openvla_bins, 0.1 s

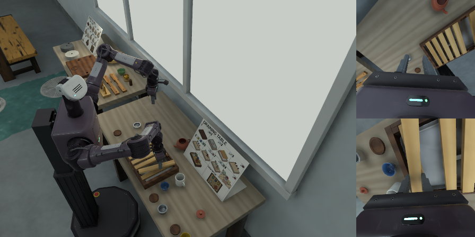R -115 287 1658, 4 84 54, -34 -50 80, 29. L -158 -121 1768, 1 73 69, -14 68 -72, 37. Base. Camera 1440, -1 -73 -69

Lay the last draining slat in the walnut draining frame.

124 124 136 127 121 120 0 128 128 128 128 128 128 86 128 128 128
